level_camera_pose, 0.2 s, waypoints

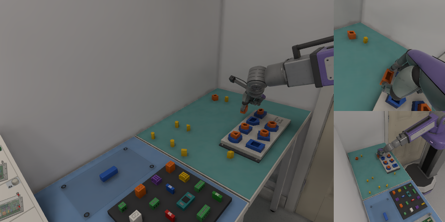R 315 451 830, -21 96 19, 62 -1 78, 5, tips 15 36 121, 15 81 123, 7 32 71, -8 28 64, -17 31 56. Base. Camera 1272, -3 47 88, 100 6 0
R579613458479596519562499578005t500500500i500500500m500500500r500500500l500500500 B500500500

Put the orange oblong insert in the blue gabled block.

R585614449481596519568499573000t502518493i501483499r500500499l501500501
